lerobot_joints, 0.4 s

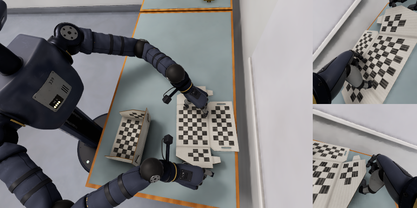R joints 67 26 -69 80 -140 53 -117, 703 -60 31, 16 34 -93, 99 -3 16, 27, tips 14 18 106, 16 76 107, 6 44 74, -10 40 66, -21 39 59. L joints 51 33 -43 92 39 -78 27, 634 178 16, 0 0 -100, -98 20 0, 48, tips 14 -4 123, 16 -90 124, 6 -44 75, -10 -40 66, -21 -39 59. Torso joints 630. Camera 685 -177 764, -28 39 -88, 93 34 -14
{"right_j1.pos": 66.7, "right_j2.pos": 26.4, "right_j3.pos": -69.0, "right_j4.pos": 79.6, "right_j5.pos": -139.7, "right_j6.pos": 53.1, "right_j7.pos": -116.7, "right_grip.pos": 28, "right_thumb_x.pos": 13.9, "right_thumb_y.pos": 18.1, "right_thumb_z.pos": 106.5, "right_index_x.pos": 16.4, "right_index_y.pos": 75.8, "right_index_z.pos": 107.4, "right_middle_x.pos": 5.9, "right_middle_y.pos": 43.8, "right_middle_z.pos": 74.0, "right_ring_x.pos": -9.9, "right_ring_y.pos": 40.1, "right_ring_z.pos": 65.8, "right_little_x.pos": -21.0, "right_little_y.pos": 39.3, "right_little_z.pos": 59.2, "left_j1.pos": 50.8, "left_j2.pos": 32.6, "left_j3.pos": -43.4, "left_j4.pos": 92.4, "left_j5.pos": 39.5, "left_j6.pos": -77.8, "left_j7.pos": 27.2, "left_grip.pos": 50, "left_thumb_x.pos": 14.1, "left_thumb_y.pos": -4.1, "left_thumb_z.pos": 123.4, "left_index_x.pos": 16.4, "left_index_y.pos": -90.1, "left_index_z.pos": 123.8, "left_middle_x.pos": 6.0, "left_middle_y.pos": -43.8, "left_middle_z.pos": 74.7, "left_ring_x.pos": -10.2, "left_ring_y.pos": -39.9, "left_ring_z.pos": 66.0, "left_little_x.pos": -21.1, "left_little_y.pos": -39.2, "left_little_z.pos": 59.3, "t1.pos": 629.7}

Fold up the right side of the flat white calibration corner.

{"right_j1.pos": 73.0, "right_j2.pos": 20.8, "right_j3.pos": -68.6, "right_j4.pos": 72.0, "right_j5.pos": -122.4, "right_j6.pos": 58.6, "right_j7.pos": -130.7, "right_grip.pos": 29, "right_thumb_x.pos": 18.1, "right_thumb_y.pos": 16.8, "right_thumb_z.pos": 106.4, "right_index_x.pos": 15.9, "right_index_y.pos": 76.5, "right_index_z.pos": 107.2, "right_middle_x.pos": 5.9, "right_middle_y.pos": 43.0, "right_middle_z.pos": 74.5, "right_ring_x.pos": -10.0, "right_ring_y.pos": 40.9, "right_ring_z.pos": 66.2, "right_little_x.pos": -20.6, "right_little_y.pos": 39.3, "right_little_z.pos": 59.7, "left_j1.pos": 49.9, "left_j2.pos": 32.6, "left_j3.pos": -43.8, "left_j4.pos": 91.7, "left_j5.pos": 39.5, "left_j6.pos": -76.7, "left_j7.pos": 26.4, "left_grip.pos": 48, "left_thumb_x.pos": 11.5, "left_thumb_y.pos": -4.9, "left_thumb_z.pos": 123.6, "left_index_x.pos": 16.6, "left_index_y.pos": -88.0, "left_index_z.pos": 124.7, "left_middle_x.pos": 6.0, "left_middle_y.pos": -43.8, "left_middle_z.pos": 74.8, "left_ring_x.pos": -10.2, "left_ring_y.pos": -40.0, "left_ring_z.pos": 65.6, "left_little_x.pos": -20.7, "left_little_y.pos": -39.1, "left_little_z.pos": 59.3, "t1.pos": 629.1}
